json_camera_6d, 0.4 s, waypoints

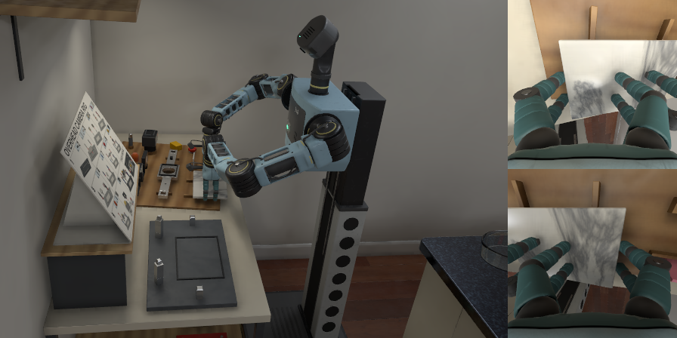R -178 18 1945, -6 97 25, -12 -25 96, 64, tips 19 -38 131, 19 43 131, -19 43 131, -19 -38 131. L -166 79 1832, -11 75 65, -8 -66 75, 65, tips 19 38 131, 19 -43 131, -19 -43 131, -19 38 131. Base. Camera 978, 9 -88 -46
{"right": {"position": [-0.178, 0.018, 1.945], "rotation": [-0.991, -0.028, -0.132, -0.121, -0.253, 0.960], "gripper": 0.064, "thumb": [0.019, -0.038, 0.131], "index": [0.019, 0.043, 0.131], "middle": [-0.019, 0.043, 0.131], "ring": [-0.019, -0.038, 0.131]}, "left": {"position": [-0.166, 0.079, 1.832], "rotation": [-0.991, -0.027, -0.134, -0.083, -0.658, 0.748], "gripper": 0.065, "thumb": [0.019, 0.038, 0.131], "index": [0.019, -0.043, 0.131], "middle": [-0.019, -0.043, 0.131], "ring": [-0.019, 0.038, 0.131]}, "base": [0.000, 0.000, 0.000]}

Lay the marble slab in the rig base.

{"right": {"position": [-0.177, 0.019, 1.939], "rotation": [-0.990, -0.027, -0.135, -0.125, -0.242, 0.962], "gripper": 0.049, "thumb": [0.019, -0.038, 0.131], "index": [0.019, 0.019, 0.129], "middle": [-0.019, 0.020, 0.129], "ring": [-0.019, -0.038, 0.131]}, "left": {"position": [-0.165, 0.073, 1.834], "rotation": [-0.991, -0.028, -0.133, -0.080, -0.667, 0.741], "gripper": 0.049, "thumb": [0.019, 0.039, 0.131], "index": [0.019, -0.019, 0.128], "middle": [-0.019, -0.019, 0.128], "ring": [-0.019, 0.038, 0.131]}, "base": [0.000, 0.000, 0.000]}
